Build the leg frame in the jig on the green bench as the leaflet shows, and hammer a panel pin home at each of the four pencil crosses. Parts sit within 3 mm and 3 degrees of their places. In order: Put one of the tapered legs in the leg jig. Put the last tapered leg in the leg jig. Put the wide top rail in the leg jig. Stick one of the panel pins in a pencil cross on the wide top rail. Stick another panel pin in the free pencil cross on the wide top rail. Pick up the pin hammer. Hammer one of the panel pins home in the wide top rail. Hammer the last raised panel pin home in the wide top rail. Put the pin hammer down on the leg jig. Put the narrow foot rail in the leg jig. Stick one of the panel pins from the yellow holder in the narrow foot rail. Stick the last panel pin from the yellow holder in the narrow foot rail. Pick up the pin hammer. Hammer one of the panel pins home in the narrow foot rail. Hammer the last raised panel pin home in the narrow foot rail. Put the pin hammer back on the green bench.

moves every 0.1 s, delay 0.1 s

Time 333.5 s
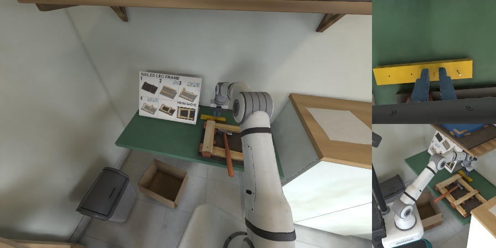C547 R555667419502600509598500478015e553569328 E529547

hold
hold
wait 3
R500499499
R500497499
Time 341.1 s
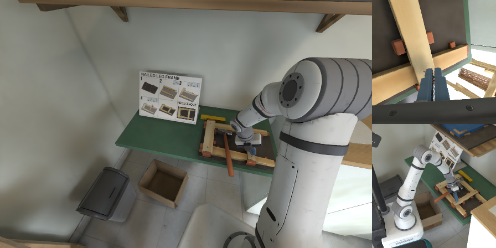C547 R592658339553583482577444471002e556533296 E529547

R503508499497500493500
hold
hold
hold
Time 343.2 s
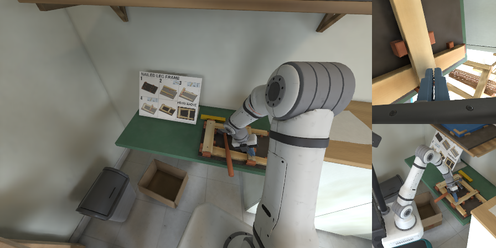C547 R591660339558579480574438472002e554535299 E529547

R502499499
R502494499
R502488499
R499482500
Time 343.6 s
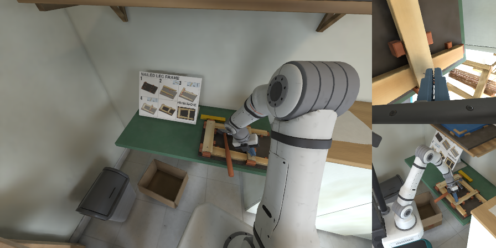C547 R592658339558579480574439472002e554535298 E529547

R496476507500500501500
R493473516500499502500
R488479530501499505500
R483489541502499508500
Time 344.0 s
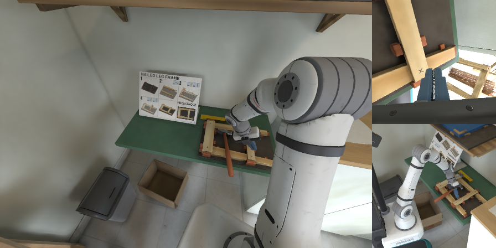C547 R590649343557580481575440473002e554531293 E529547

R480498548503498511500
R478502548503497513500
R478503548504497513500
R478504549504498513500
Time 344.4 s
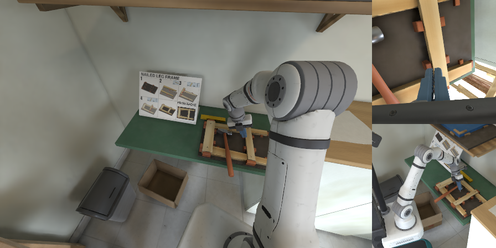C547 R581648362544589485584454473002e553534298 E529547

R478504550504498514500
R478503550503497514500
R478501549504497514500
R478501549504497513500
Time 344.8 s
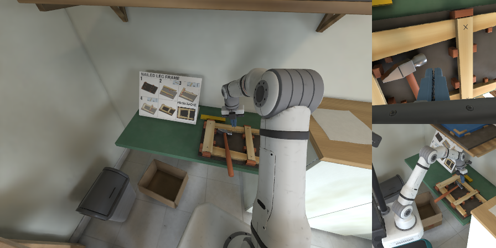C547 R571649385524597491593474475002e553544309 E529547

R478502550504498513500
R477503550503498513500
R478502550503498513500
R479503548503498511500
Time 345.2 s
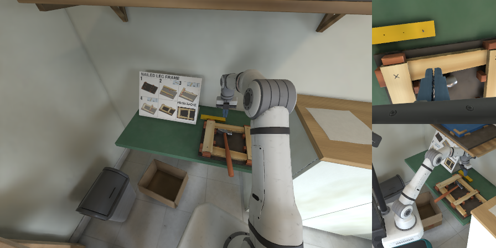C547 R561649405507600495597492477002e554557320 E529547

R483513542503499508500
R487526533502499504500
R493531519
R497529507
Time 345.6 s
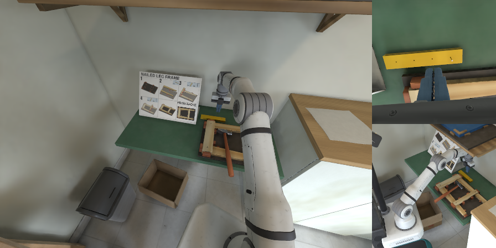C547 R555658419500600497598500478002e553574330 E529547

R500522501
R501516500
R501509500
hold
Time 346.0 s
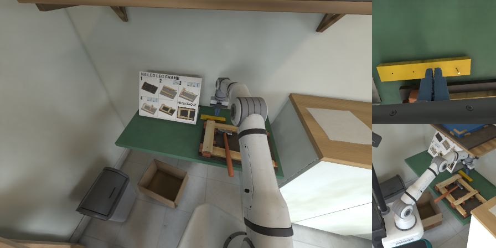C547 R555665419500600498598500478002e553577331 E529547

hold
hold
hold
R499501499
R499502499
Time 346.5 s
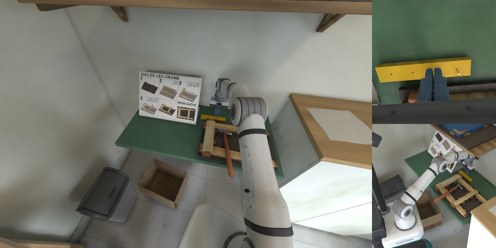C547 R555665419500600498598500478002e553576331 E529547

R499502500
R499502500
R499502499
hold
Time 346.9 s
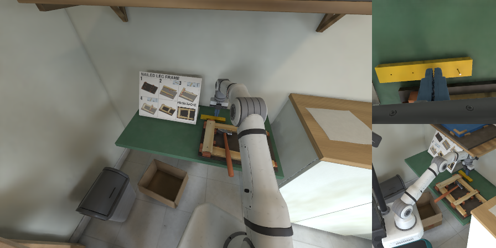C547 R555666419500600498598500478002e553577332 E529547

hold
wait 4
R501501500
hold
R502501499
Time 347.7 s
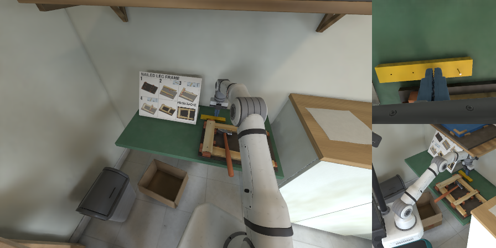C547 R555666419500600498598500478002e553577332 E529547

hold
hold
R501500500
hold
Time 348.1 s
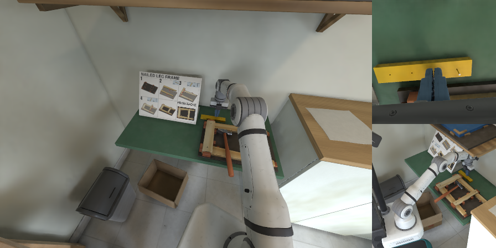C547 R555666419500600498598500478002e554577331 E529547

hold
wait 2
R500500500
R500501500
R499502500
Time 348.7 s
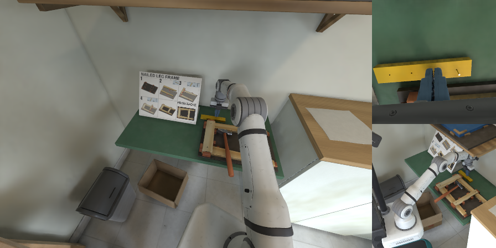C547 R556666419500600498598500478002e554577332 E529547

R499503499
R499503499
hold
hold
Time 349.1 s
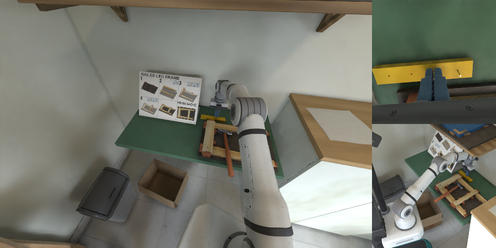C547 R555667419500600498598500478002e553577332 E529547

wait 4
R499500500500500501514
R499500500500500501513
R500500500
hold
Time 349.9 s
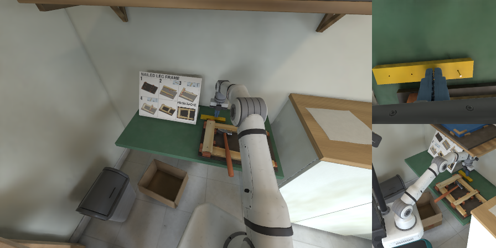C547 R555667419499600498598500478010e553577332 E529547

hold
hold
R500498500
R500494500
